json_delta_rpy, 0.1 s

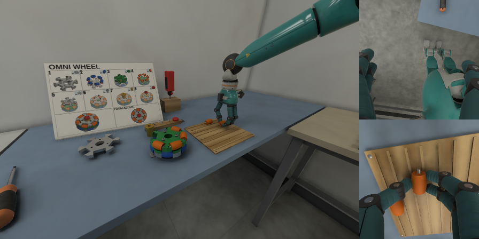R 420 -517 27, -1 0 -100, -96 26 1, 17, tips 0 -18 145, 12 17 146, -12 16 147. L 361 239 452, 0 0 -100, 0 -100 0, 126, tips 0 75 145, 12 -74 147, -12 -74 147. Base. Head -40 26. Camera 179 -59 269, 69 -58 -43, -64 -77 0

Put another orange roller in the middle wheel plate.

{"right": {"position": {"x": -0.3, "y": 1.4, "z": 16.9}, "grip": 0.02}}
